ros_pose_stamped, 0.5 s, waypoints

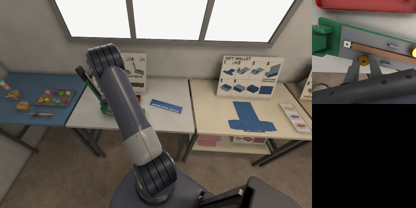R 540 -195 834, 0 0 -100, -61 -79 0, 25. Base. Camera -12 91 1551, 38 -51 -77, -80 -60 0
pose: {position: {x: 0.5401, y: -0.1949, z: 0.8342}, orientation: {x: 0.947, y: -0.320, z: -0.001, w: 0.001}}
gripper: {position: 0.0251}
base: {forward: 0.0000, left: 0.0000, turn_left: 0.000}

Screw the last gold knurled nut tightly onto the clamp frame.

pose: {position: {x: 0.5401, y: -0.1955, z: 0.8344}, orientation: {x: 0.862, y: -0.508, z: -0.001, w: 0.000}}
gripper: {position: 0.0133}
